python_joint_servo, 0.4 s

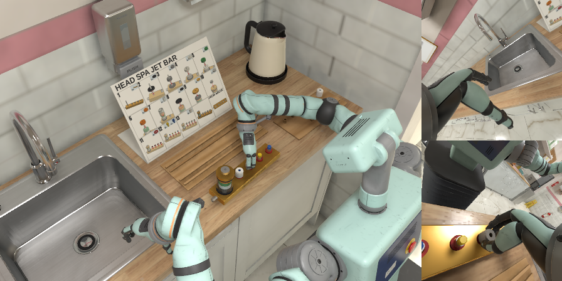R joints 90 33 -54 77 154 -116 -32, 482 -5 54, 0 -1 -100, -72 69 0, 20, tips 12 24 104, 20 56 105, 5 56 104. L joints 133 125 -77 115 136 -125 83, 356 479 272, 0 1 -100, -91 -42 -1, 81, tips 13 10 103, 18 -89 104, 3 -90 105. Torso joints 180. Base. Camera -88 690 1118, 50 -46 -73, -68 -73 -1
right.servo_j([1.575, 0.583, -0.941, 1.345, 2.689, -2.019, -0.565])
right.gripper.move(0.020)
right.move_thumb(0.012, 0.024, 0.104)
right.move_index(0.020, 0.056, 0.105)
right.move_middle(0.005, 0.056, 0.104)
left.servo_j([2.314, 2.179, -1.339, 2.003, 2.377, -2.179, 1.453])
left.gripper.move(0.081)
left.move_thumb(0.013, 0.010, 0.103)
left.move_index(0.018, -0.089, 0.104)
left.move_middle(0.003, -0.090, 0.105)
torso.move(0.180)
base.move(0.000, 0.000, 0.000)

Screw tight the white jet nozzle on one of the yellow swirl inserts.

right.servo_j([1.478, 0.784, -0.912, 1.742, 2.141, -1.476, 0.059])
right.gripper.move(0.004)
right.move_thumb(0.014, 0.036, 0.100)
right.move_index(0.019, 0.048, 0.103)
right.move_middle(0.005, 0.051, 0.103)
left.servo_j([2.315, 2.180, -1.338, 2.001, 2.377, -2.180, 1.452])
